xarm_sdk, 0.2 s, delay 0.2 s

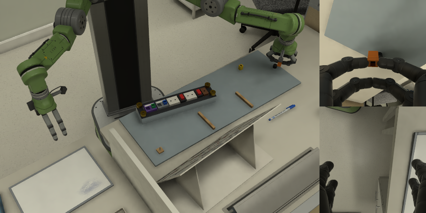R 407 -427 93, 0 0 -100, 97 25 0, 126, tips 18 -74 147, 18 74 147, -18 74 147, -18 -74 147. L 429 563 81, -23 24 -94, -72 -70 0, 11, tips 19 13 130, 18 -14 130, -18 -6 130, -18 6 130. Base. Camera 1370 -361 1129, -63 24 -74, 37 93 -2
right.set_servo_cartesian([407.4, -426.6, 92.7, 179.9, 0.1, 104.7])
right.set_gripper_position(850)
right.move_thumb(18.4, -73.8, 146.7)
right.move_index(18.4, 73.7, 146.7)
right.move_middle(-18.4, 73.7, 146.7)
right.move_ring(-18.4, -73.7, 146.7)
left.set_servo_cartesian([429.3, 563.5, 80.7, -179.9, 19.3, -45.7])
left.set_gripper_position(73)
left.move_thumb(18.8, 13.2, 130.0)
left.move_index(18.4, -13.6, 129.8)
left.move_middle(-18.4, -5.7, 130.2)
left.move_ring(-18.4, 5.7, 130.3)
base.move(0.0, 0.0, 0.0)

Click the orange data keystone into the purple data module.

right.set_servo_cartesian([407.0, -427.3, 92.4, 179.9, 0.0, 104.7])
right.move_index(18.4, 73.6, 146.7)
right.move_middle(-18.4, 73.6, 146.7)
right.move_ring(-18.4, -73.6, 146.7)
left.set_servo_cartesian([431.6, 457.6, 99.7, -182.3, 17.5, -53.5])
left.set_gripper_position(0)
left.move_thumb(18.7, 5.5, 126.3)
left.move_index(18.4, -1.7, 124.0)
left.move_middle(-18.4, 5.6, 122.6)
left.move_ring(-18.4, -5.6, 122.7)
